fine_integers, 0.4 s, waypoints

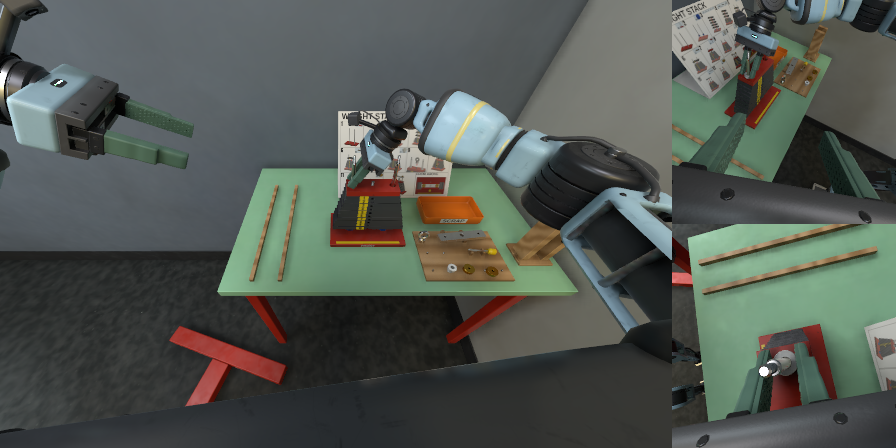R 652 -113 212, 6 50 -86, 99 -12 0, 22. L 482 167 432, 17 -83 -54, -98 -20 -1, 74. Base. Head -7 49. Camera 174 -9 587, 66 -8 -75, -12 -99 0
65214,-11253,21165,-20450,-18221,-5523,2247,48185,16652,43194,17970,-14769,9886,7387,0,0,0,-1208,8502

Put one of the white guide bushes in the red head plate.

65220,-11242,21044,-20491,-18248,-5522,3548,48166,16638,43164,17953,-14626,9950,7387,-12,-42,-5,-1205,8501
